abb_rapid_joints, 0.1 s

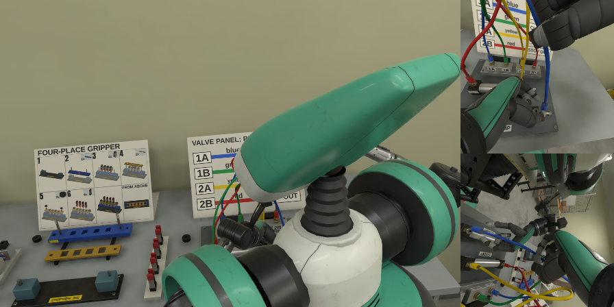R joints 23 69 -6 130 117 -72 -95, 363 -153 1130, 54 39 -75, -59 81 0, 0, tips 19 44 107, 20 59 108, 6 45 63, -10 43 56, -22 42 51. L joints 31 18 -58 122 35 -68 73, 308 -163 990, -36 -64 -68, -93 32 18, 13, tips 15 -27 124, 15 -66 125, 6 -43 74, -10 -40 66, -21 -39 60. Torso joints 325. Base. Camera -285 346 1673, 76 -46 -45, -54 -84 -6
T_ROB_R: MoveAbsJ [23.0,68.8,-6.1,129.9,117.4,-72.0,-95.1], vmax, fine, tool0;
T_ROB_R: g_MoveTo 0.0;
T_ROB_R: Set_thumb [19.3,44.0,106.5];
T_ROB_R: Set_index [19.6,58.9,108.1];
T_ROB_R: Set_middle [6.5,44.8,62.7];
T_ROB_R: Set_ring [-9.6,42.8,55.9];
T_ROB_R: Set_little [-21.8,41.7,51.1];
T_ROB_L: MoveAbsJ [30.6,18.3,-57.5,121.8,35.0,-67.7,72.9], vmax, fine, tool0;
T_ROB_L: g_MoveTo 12.9;
T_ROB_L: Set_thumb [15.1,-26.9,124.4];
T_ROB_L: Set_index [15.4,-66.3,125.0];
T_ROB_L: Set_middle [5.9,-43.3,74.1];
T_ROB_L: Set_ring [-9.7,-40.4,66.2];
T_ROB_L: Set_little [-20.9,-39.2,59.7];
Set_torso [324.7];
Set_base [0.0,0.0,0.0];

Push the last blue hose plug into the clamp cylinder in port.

T_ROB_R: MoveAbsJ [23.0,68.8,-6.1,129.9,117.4,-72.0,-95.2], vmax, fine, tool0;
T_ROB_R: Set_thumb [18.6,52.9,100.7];
T_ROB_R: Set_index [20.5,49.3,103.0];
T_ROB_R: Set_middle [6.5,44.6,62.8];
T_ROB_R: Set_ring [-9.7,43.0,55.7];
T_ROB_R: Set_little [-21.4,41.7,51.1];
T_ROB_L: MoveAbsJ [29.7,17.1,-59.0,120.7,32.9,-66.8,73.3], vmax, fine, tool0;
T_ROB_L: Set_thumb [14.9,-26.8,124.4];
T_ROB_L: Set_index [15.2,-66.4,124.9];
T_ROB_L: Set_middle [5.9,-43.3,74.3];
T_ROB_L: Set_ring [-9.8,-40.1,65.7];
T_ROB_L: Set_little [-20.7,-39.2,59.8];
